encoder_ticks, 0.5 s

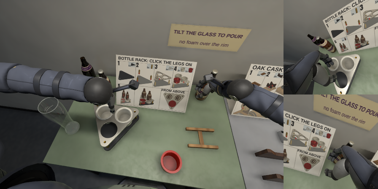R joints 53 56 -72 108 39 -50 75, 559 -199 1059, 4 33 -94, 99 -12 0, 31, tips 15 24 125, 24 70 126, 7 70 125, -10 40 66, -21 40 59. L joints 77 50 -98 136 46 -97 115, 396 180 1099, -13 -6 -99, -88 -45 14, 31, tips 15 -24 124, 24 -69 125, 7 -70 126, -10 -40 66, -22 -39 59. Torso joints 898. Base. Head 9 54. Camera 122 11 1599, 57 9 -81, 15 -99 0
2651,2686,1226,3275,2492,1475,2898,31,15,24,125,24,70,126,7,70,125,-10,40,66,-21,40,59,2927,2615,937,3598,2568,946,3353,31,15,-24,124,24,-69,125,7,-70,126,-10,-40,66,-22,-39,59,898,0,0,2048,2148,2667

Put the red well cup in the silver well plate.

2628,2790,1282,3187,2556,1590,2965,31,15,24,125,24,69,126,7,70,125,-10,40,66,-21,40,59,2843,2367,889,3550,2493,875,3471,31,15,-24,124,24,-70,125,7,-70,126,-10,-40,66,-21,-40,59,898,0,0,2048,2148,2667
